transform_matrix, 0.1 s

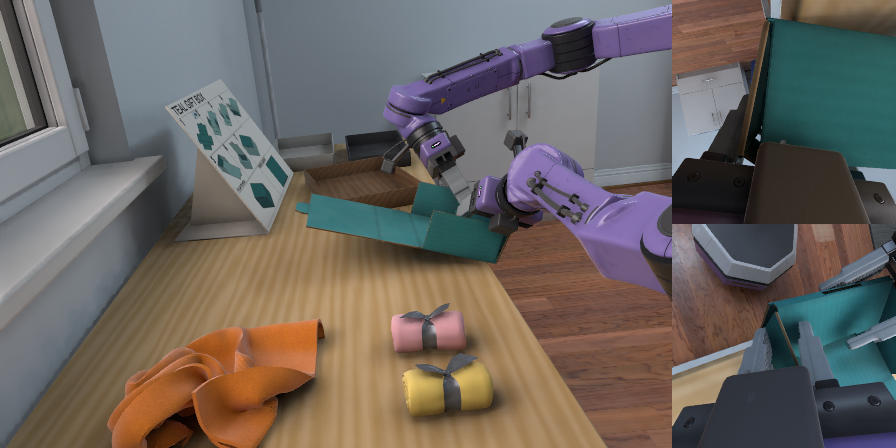R 515 -82 828, -54 31 -78, -22 85 48, 30. L 478 -9 825, 48 -68 -55, 87 32 37, 58. Base. Camera 364 884 1172, 36 -86 -35, -93 -35 -11
right matrix: -0.811 -0.220 -0.542 0.515 -0.435 0.847 0.306 -0.082 0.392 0.484 -0.783 0.828; gripper: 0.030
left matrix: 0.083 0.871 0.484 0.478 0.658 0.316 -0.683 -0.009 -0.748 0.375 -0.548 0.825; gripper: 0.058
base: 0.000 0.000 0.000

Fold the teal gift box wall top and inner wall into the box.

right matrix: -0.811 -0.219 -0.542 0.515 -0.434 0.847 0.307 -0.082 0.392 0.485 -0.782 0.827
left matrix: 0.082 0.871 0.483 0.479 0.658 0.317 -0.683 -0.011 -0.748 0.375 -0.548 0.822; gripper: 0.048
